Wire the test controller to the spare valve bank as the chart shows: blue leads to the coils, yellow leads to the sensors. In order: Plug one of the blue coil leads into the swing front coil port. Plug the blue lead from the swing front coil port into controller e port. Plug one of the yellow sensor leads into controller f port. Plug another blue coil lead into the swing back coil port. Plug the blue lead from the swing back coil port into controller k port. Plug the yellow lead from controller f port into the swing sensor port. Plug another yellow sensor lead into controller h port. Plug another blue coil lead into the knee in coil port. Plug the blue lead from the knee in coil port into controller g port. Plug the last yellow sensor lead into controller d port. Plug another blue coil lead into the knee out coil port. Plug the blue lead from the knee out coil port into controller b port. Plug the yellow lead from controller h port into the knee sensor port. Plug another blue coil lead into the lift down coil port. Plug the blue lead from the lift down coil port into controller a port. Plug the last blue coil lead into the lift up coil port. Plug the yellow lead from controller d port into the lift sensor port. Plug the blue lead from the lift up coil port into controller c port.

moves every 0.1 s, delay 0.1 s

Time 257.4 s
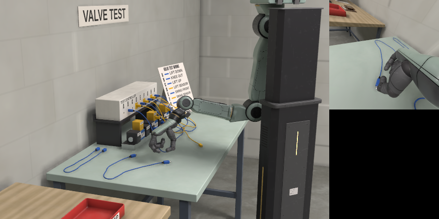C514 R494677732507596471403500475011t522535628i523578630m508552589r486548580e603634766

R493498501499470499500
R493498501499469499500
R493498501499469498500
R492498501499469498500
R492498501499470498500
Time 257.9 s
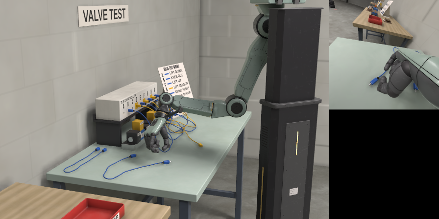C514 R491676733523595479433500425011t522535628i523578630m508552589r486548580e580628768

R493500500500471498500
R494502500500472499500
R496505500500476499500
R499508500500480499500
R503511500500486499500
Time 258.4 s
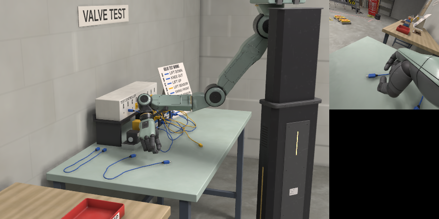C514 R488677734533594493481500402011t522535628i523578630m508552589r486548580e555614768

R504511500500493500500
R503508500
hold
R501500500501500500500
hold
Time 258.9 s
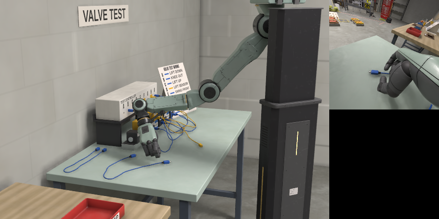C514 R489682734534594498495499400011t522535628i523578630m508552589r486548580e549610767

hold
R506503498500498501500
R511506495500496502500
R514509494500495502500
R514511494500494502500
